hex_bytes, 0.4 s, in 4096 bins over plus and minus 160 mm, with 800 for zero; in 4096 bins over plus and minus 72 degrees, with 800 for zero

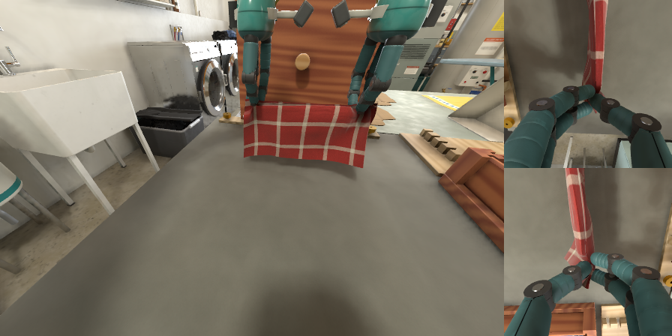R 192 91 301, 0 100 0, 25 0 97, 0, tips 0 -5 145, 12 11 146, -12 9 147. L 6 90 345, 0 100 0, -25 0 -97, 0, tips 0 11 144, 12 0 145, -12 -2 146. Base. Head 5 38. Camera 240, 0 62 79, 100 0 0

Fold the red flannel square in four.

80073488D800800800FFF80080080080080080080080080080C8D888A800800800FFF800800800800800800800800800800800800800800
